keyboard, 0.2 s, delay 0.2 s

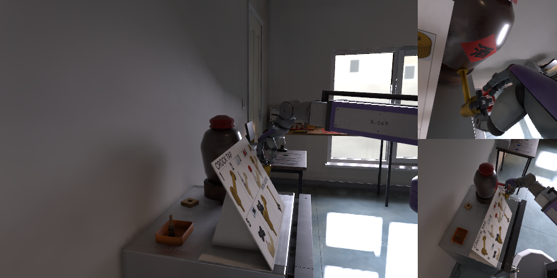R 223 282 1175, 0 100 0, -51 0 86, 44, tips 14 18 122, 23 78 123, 6 77 123, -8 30 73, -18 32 65. Base. Camera 1324, 0 16 99, 100 2 0

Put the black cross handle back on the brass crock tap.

> d8 r36 s10 z9 thumb -1 -2 0 index 0 3 0 middle 0 2 0 ring 0 0 1 little 0 0 2
